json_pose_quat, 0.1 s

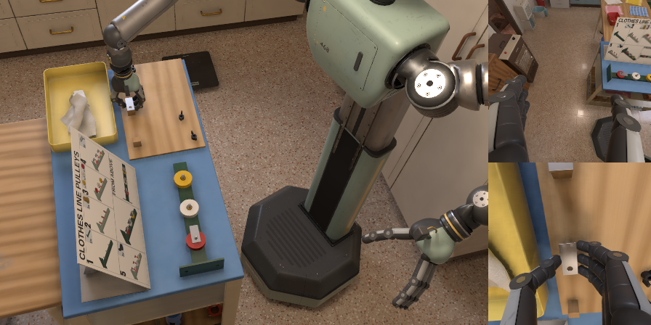R 509 -532 46, -2 1 -100, -95 32 2, 22, tips 0 -21 145, 23 19 146, 0 19 146, -23 19 147. L 393 473 468, 72 -15 -68, -27 -96 -8, 126, tips 0 76 145, 23 -74 147, 0 -74 147, -23 -74 147. Base. Camera 912 602 1431, -36 -43 -83, -82 56 7
{"right": {"position": [0.509, -0.532, 0.046], "rotation": [0.006, 0.583, -0.813, -0.008], "gripper": 0.022, "thumb": [0.000, -0.021, 0.145], "index": [0.023, 0.019, 0.146], "middle": [0.000, 0.019, 0.146], "ring": [-0.023, 0.019, 0.147]}, "left": {"position": [0.393, 0.473, 0.468], "rotation": [0.020, 0.906, -0.140, 0.399], "gripper": 0.126, "thumb": [0.000, 0.076, 0.145], "index": [0.023, -0.074, 0.147], "middle": [0.000, -0.074, 0.147], "ring": [-0.023, -0.074, 0.147]}, "base": [0.000, 0.000, 0.000]}

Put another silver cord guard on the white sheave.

{"right": {"position": [0.509, -0.532, 0.047], "gripper": 0.008, "thumb": [0.000, -0.016, 0.143], "index": [0.023, 0.016, 0.146], "middle": [0.000, 0.016, 0.146], "ring": [-0.023, 0.015, 0.146]}, "left": {"position": [0.393, 0.474, 0.467]}}
